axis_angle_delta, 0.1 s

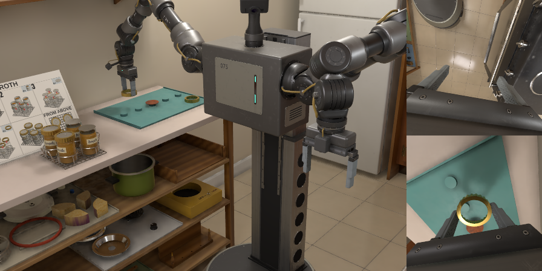R 54 -761 100, 0 0 -100, -13 -99 0, 72. L 374 510 228, 0 0 -100, 0 100 0, 110. Base. Camera 1330 1071 801, -63 -67 -39, -71 70 -4

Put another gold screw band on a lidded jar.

right position: 5.2 2.2 0.9; rotation: 0.00 0.00 1.00 11.0; gripper: 5.8
left position: 0.0 0.0 0.0; rotation: -0.99 0.10 -0.03 0.1
base: 0.0 0.0 0.0
